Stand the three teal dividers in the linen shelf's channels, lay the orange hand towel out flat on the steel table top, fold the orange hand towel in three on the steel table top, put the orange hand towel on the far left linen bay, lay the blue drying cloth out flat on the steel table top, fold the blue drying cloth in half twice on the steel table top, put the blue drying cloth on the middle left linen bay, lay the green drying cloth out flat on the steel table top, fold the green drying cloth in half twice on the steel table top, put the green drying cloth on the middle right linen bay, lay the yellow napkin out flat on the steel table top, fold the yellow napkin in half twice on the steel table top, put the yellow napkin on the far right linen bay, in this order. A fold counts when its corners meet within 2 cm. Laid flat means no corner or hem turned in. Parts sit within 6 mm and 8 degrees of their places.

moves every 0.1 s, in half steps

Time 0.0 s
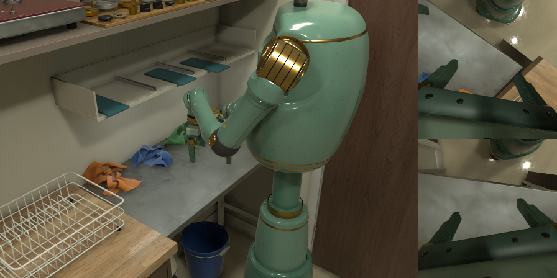C529 R523737645500600500471500404110e580640663 L487699589500600500470500404110e510649521

hold
B500499495
B499495482
B498490466
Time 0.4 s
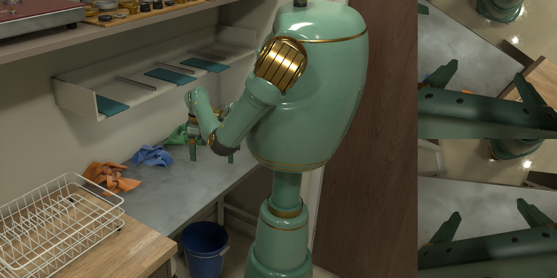C529 R527737647500600500467500406110e583640664 L488699593500600500467500406110e510649523

B497486451
B496483441
R502500501 B495481435
B495481434
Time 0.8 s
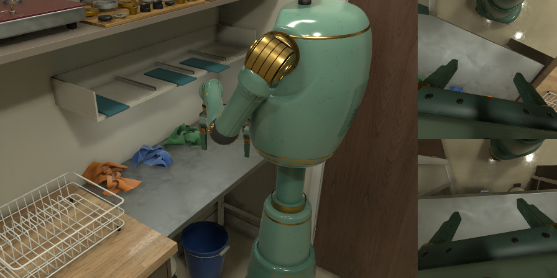C529 R550737660500600500451500413110e605640665 L502700613500600500450500413110e510649539

B496482439
B496485448
B497489462
B499493479
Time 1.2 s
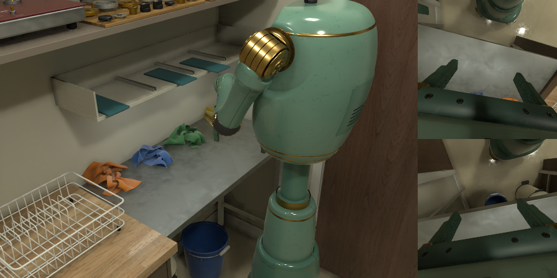C529 R568737666500600500439500421110e626640663 L515699627500600500439500421110e512649553

hold
hold
hold
hold
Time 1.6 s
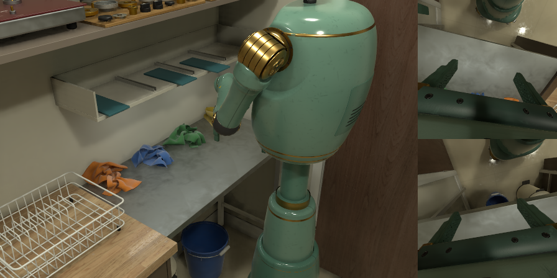C529 R568737666500600500439500421110e628640663 L514699627500600500439500421110e512649555

hold
R500490506504496501500 L495494495499504504500
R492478510511494501496 L482486488499508511496
R487468516515490502500 L471480483498510515500
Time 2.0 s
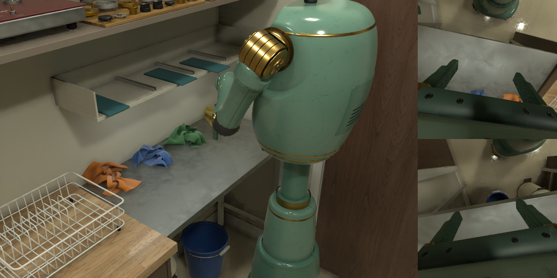C529 R567734668499600505441504419106e628639664 L512697625495600499436496423106e512649554

R489460521519486501497 L463476478497514519495
R489452528525482502500 L459472475498518525500
R485446531528480503497 L454468475497518528497
R485444531528480503500 L452466475497518528500
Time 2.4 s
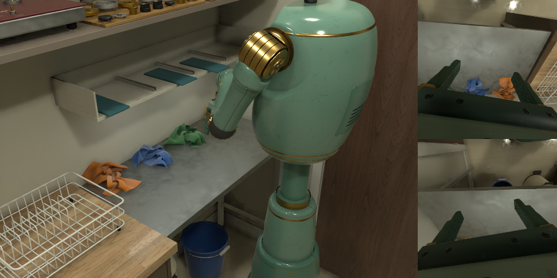C529 R564723674495597523453518414100e630636666 L503691620477597499429482432100e509650550

R484442533528482503497 L450464476497520528497
R483444531528482503500 L450464476497520528500
R483444531528480503497 L450464476495518528497
R485442531528480503500 L450462476495518528500e468494479
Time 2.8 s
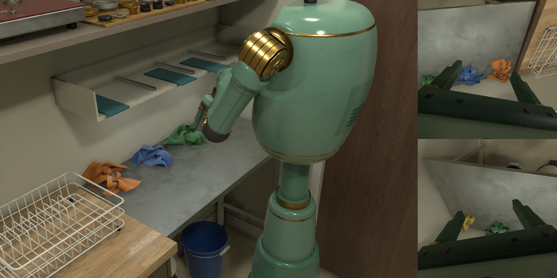C529 R561712680489591539463533413094e633633669 L494684615460591501425468443094e504650545

R485440531528480503497 L452462475497520528497
R485442529528482503500 L453464477497518528500
R485442529528482503497 L455464476497518528497
R485442531528480503500 L454462475497520528500
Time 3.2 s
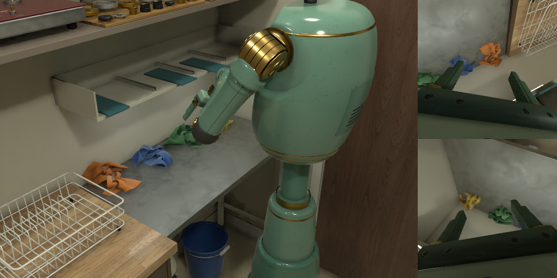C529 R558699686480581555474549417088e635629671 L483676610442581506426450455088e496648539

R485442529528480503497 L454462475496518526497
R485442529528480503500 L455462476496518526500e449474470
R485442531528482503497 L453460479497518528496e445466471
R481442532528482503500 L453460479497520528500e446462468
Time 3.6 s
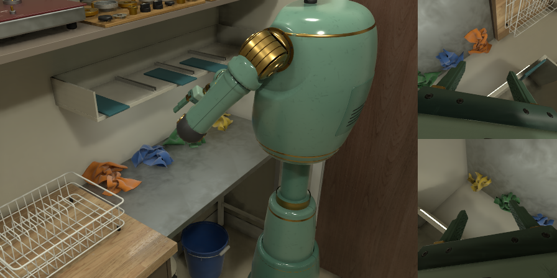C529 R554685694468566567486567427082e637624674 L472666604427566515433433468081e485642532

R481440530528480503497 L455460478497520528497e448458468
R482440525528480503500 L455460478497518528500e448454468
R484440525528480505497 L455460476497518528497
R484440525528480505500 L455460476496518526500
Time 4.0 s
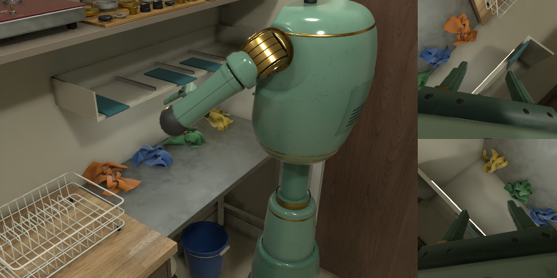C529 R550672700455550574494581441076e639619676 L463658599417550525445419479075e473633524

R484438525528480503497 L455460476496520526497
R481438523528482503500 L455460476497520528500
R479438524528482503497 L457462478497518528497
R481440523528480503500 L459462477497518528500
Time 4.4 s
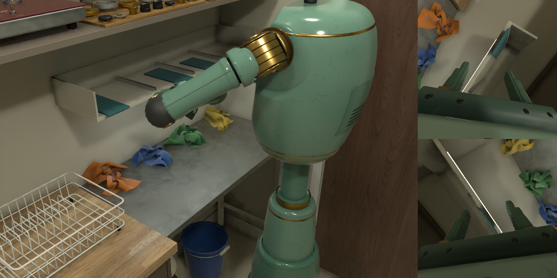C529 R545659705443534575499591458070e641613678 L453649594413534536460409489069e465620514

R484440525528480503497 L459460477497520528497e472434456
R484440525528480505500 L459460477497520528500
R485440522528480505497 L461462477498520525497
R485440522528480503500 L461462477498520525500
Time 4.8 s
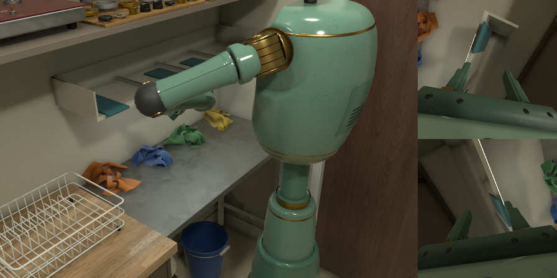C529 R542647709433519572501597476064e643606680 L445642590414519547476403495063e461607504

R485438522528480503497 L461460477497518528500
R487444520524482504500 L465464478496516526500
R486452518521484503500 L468468481498516523496
R489462515517488502500 L476474486498514517500
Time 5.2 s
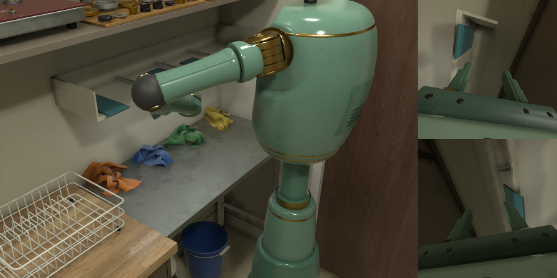C529 R538634714423503563501600496061e645600681 L437634585419503559496400500059e461598493

R494474510513492501500 L483482490499510511500
R497486505 L490490494500504506500
R500494500502498501503 L498496499
hold
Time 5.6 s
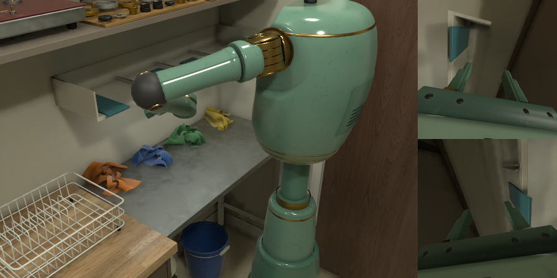C529 R538632715421500561500600500064e646599681 L435632584421500561500400500059e462596490

R500500500500500500496
R500500500
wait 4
R502498500
hold
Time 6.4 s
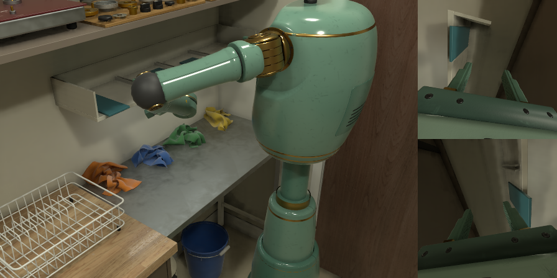C529 R538632715421500561500600500060e646599681 L435632584421500561500400500059e462596490

hold
R500500500
hold
R500502498500500500503 L500502500500500500503
R496510493 L498512500e496500509
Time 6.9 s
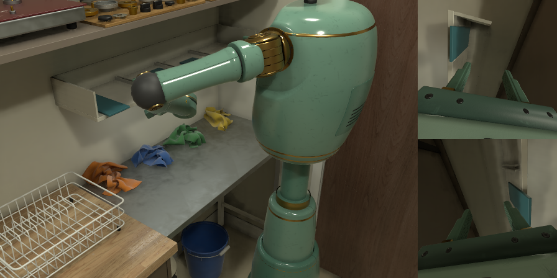C529 R538632715421500561500600500063e646599681 L435632584421500561500400500062e462596490

R488524486500500500491e486520503 L496524501500500500491
R479538481 L491538506
R470546479500500500494 L484550510500500500495
R465556478500500500500 L479556514
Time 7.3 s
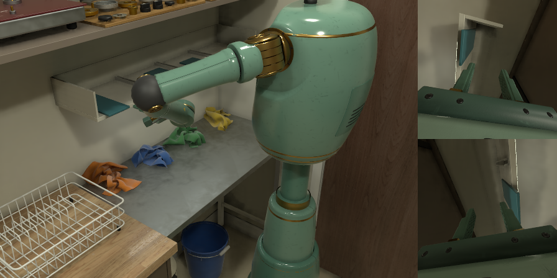C529 R533641711421500561500600500048e641606681 L433641586421500561500400500048e461599494

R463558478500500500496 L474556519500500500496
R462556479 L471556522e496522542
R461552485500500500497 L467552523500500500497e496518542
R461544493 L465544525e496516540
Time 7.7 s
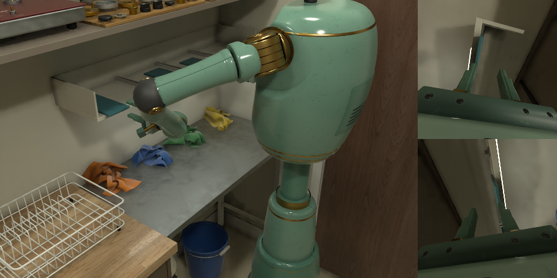C529 R524653707421500561500600500041e633619679 L425653591421499561501400500041e460604503

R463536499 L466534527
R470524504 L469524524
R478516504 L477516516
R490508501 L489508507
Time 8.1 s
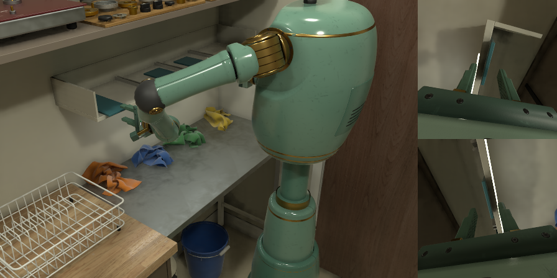C529 R518658708421500561500600500041e626625677 L419658596421500561500400500041e460608510

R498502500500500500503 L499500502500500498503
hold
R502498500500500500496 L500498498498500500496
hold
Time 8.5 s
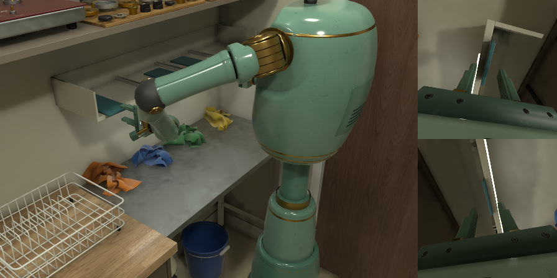C529 R518658708421500561500600500040e626626677 L419658596421500561500400501040e460607510

L500500500500500500500
hold
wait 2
R490504502500500498504 L497500503500500500503
R480510509498500499513 L493500506500500500496
